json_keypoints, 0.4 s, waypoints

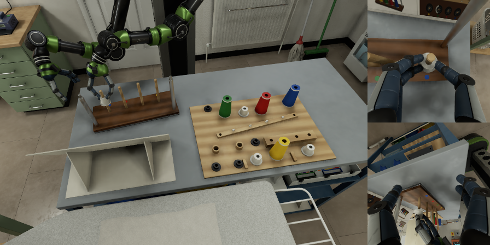R 345 -602 96, 14 39 -91, -94 33 0, 110, tips 0 -65 146, 12 62 147, -12 63 147. L 460 -438 119, 59 -5 -81, -5 -100 2, 19, tips 0 19 145, 12 -18 146, -12 -18 146. Base. Camera 1207 -209 813, -59 10 -80, 21 98 -4
{"right": {"points": [328.1, -649.2, 204.8, 406.6, -623.7, 96.1, 283.9, -580.4, 95.5], "thumb": [0.0, -64.7, 146.0], "index": [11.5, 62.3, 147.1], "middle": [-11.5, 62.9, 146.8]}, "left": {"points": [389.3, -432.2, 216.4, 458.7, -457.4, 119.7, 460.6, -418.1, 118.9], "thumb": [0.0, 18.6, 144.6], "index": [11.5, -18.1, 145.8], "middle": [-11.5, -17.6, 145.6]}, "base": [0.0, 0.0, 0.000]}

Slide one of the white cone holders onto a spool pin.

{"right": {"points": [328.3, -649.2, 204.7, 407.0, -623.7, 96.0, 284.1, -580.3, 95.4], "thumb": [0.0, -64.6, 146.1], "index": [11.5, 62.7, 147.0], "middle": [-11.5, 63.3, 146.7]}, "left": {"points": [373.7, -430.2, 157.4, 458.4, -449.8, 73.8, 459.7, -425.0, 73.0], "thumb": [0.0, 14.1, 143.5], "index": [11.5, -12.7, 144.1], "middle": [-11.5, -15.6, 144.9]}}
